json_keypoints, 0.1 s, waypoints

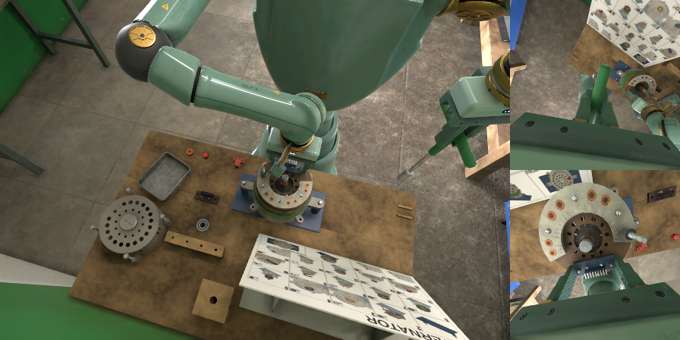R 354 -21 921, -1 0 -100, 1 -100 0, 69. L 359 220 1172, 0 0 -100, 34 -94 0, 14. Base. Camera 675 -20 1574, -40 -11 -91, -28 96 0
{"right": {"points": [354.6, -21.0, 1041.4, 353.6, 23.3, 921.3, 354.3, -65.7, 921.4]}, "left": {"points": [358.4, 219.5, 1291.7, 364.6, 203.5, 1171.7, 353.0, 235.5, 1171.7]}, "base": [0.0, 0.0, 0.000]}

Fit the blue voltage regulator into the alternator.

{"right": {"points": [354.8, -21.4, 1039.6, 354.5, 18.9, 919.7, 354.1, -61.1, 919.5]}, "left": {"points": [359.1, 219.8, 1292.2, 362.3, 210.0, 1172.3, 355.4, 228.8, 1172.2]}, "base": [0.0, 0.4, -0.001]}
